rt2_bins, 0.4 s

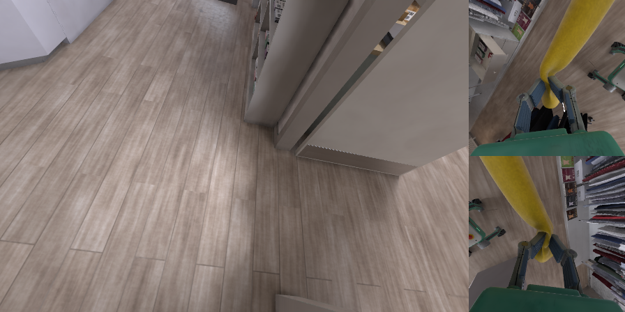R 464 -104 529, 47 0 -88, 69 -62 37, 7. L 464 103 528, 46 1 -89, -69 -62 -37, 7. Base. Camera -2381 866 853, -25 -47 -85, -97 17 19

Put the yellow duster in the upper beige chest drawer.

0 128 128 128 128 128 128 246 128 128 128 128 128 128 246 230 120 150
